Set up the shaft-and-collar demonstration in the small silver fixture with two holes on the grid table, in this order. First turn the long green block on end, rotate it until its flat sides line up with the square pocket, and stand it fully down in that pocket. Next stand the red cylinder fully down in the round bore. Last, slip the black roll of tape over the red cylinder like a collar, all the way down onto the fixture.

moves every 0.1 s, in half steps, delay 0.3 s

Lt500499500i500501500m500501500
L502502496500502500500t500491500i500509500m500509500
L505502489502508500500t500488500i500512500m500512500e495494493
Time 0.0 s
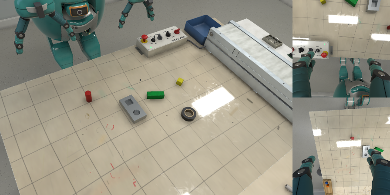C551 R435602380500600500583500556126t500425646i512574647m488574647e372577403 L498631460500600500417500444126t500575645i512426647m488426647e545601510

L508506479504514498500t500489500i500511500m500511500e493486489
L511506471506518497500t500492500i500511500m500511500e490480485
L514508462506524497500t500493500i500511500m500511500e490482481
L517512456506530497500t500494500i500511500m500511500e485486472
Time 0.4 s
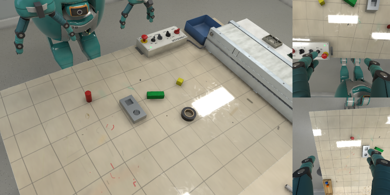C551 R435602380500600500583500556126t500425646i512574647m488574647e372577403 L498631458500600501415501448112t500565646i512436647m488436647e545601510

L516516452507532495500t500494500i500511500m500511500e482486468
Re498500500 L518514451507532495500t500494500i500511500m500511500e478482468
L517514454507532495500t500493500i500511500m500511500e478482470
L517518456507534495500t500492500i500511500m500511500e479484472
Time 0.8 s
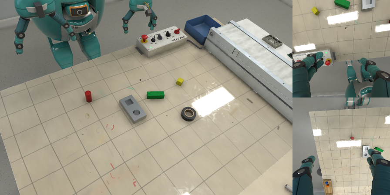C551 R435602380500600500583500556126t500425646i512574647m488574647e372577403 L502633450503600506406505466091t500557646i512449647m488449647e542598505

L515516458507534495500t500491500i500510500m500510500e477480473
L515516460507532495500t500491500i500505500m500505500e474486467
L513516460507532495500t500491500i500504500m500504500e474486471
L513520460508534497500t500490500e472486469
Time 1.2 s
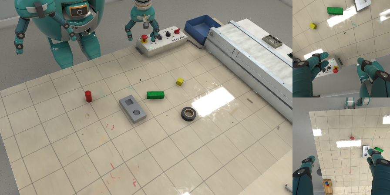C551 R435602380500600500583500556126t500425646i512574647m488574647e372577403 L506637440509599511401510490069t500548646i512462647m488462647e537594498

L514518462508534497500t500497499i500505499m500505499e470482469
L512520464507532495500t500489498i500510498m500511498e470488469
L512520464507534495500t500496499i500502499m500502499e470490471
L512522466507534495500t500498500i500497500m500497500e472498471
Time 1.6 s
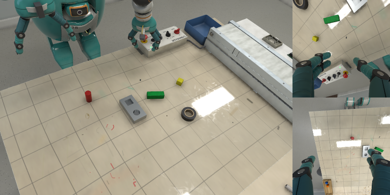C551 R435602380500600500583500556126t500425646i512574647m488574647e372577403 L509641431514598515402512516053t500537646i512467647m488467647e531591491

L512520466507532495500i500495501e475504475
L511522471507532495500
L509524471507534495500
L509524473508534497500
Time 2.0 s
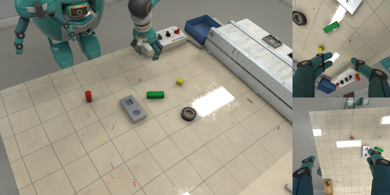C551 R435602380500600500583500556126t500425646i512574647m488574647e372577403 L512645424522596516410513541046t500532645i512470646m488470646e525589485

L509526475508532497500
L509526475507532495500
L509528475509534495500
L509528475509534495500
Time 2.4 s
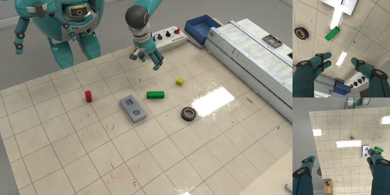C551 R435602380500600500583500556126t500425646i512574647m488574647e372577403 L514650417528595516423512563048t500533645i512468647m488468646e520592480

L507528477507532495500
L508530479507532495500
L506530481508532497500
L506530483508534497500
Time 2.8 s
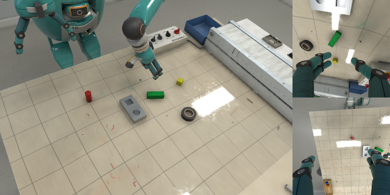C551 R435602380500600500583500556126t500425646i512574647m488574647e372577403 L516656412536592515442510581048t500533645i512468647m488468646e516596475

L506530485507534495500
L504532485507532495500
L503530488508530497500
L503526490506526497500
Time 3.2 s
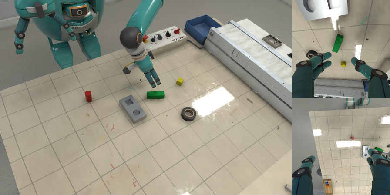C551 R435602380500600500583500556126t500425646i512574647m488574647e372577403 L518663408541590511464505593048t500533645i512468647m488468646e514600473

L503520494504520498500
L502514496504514498500
L502508498502508498500
hold
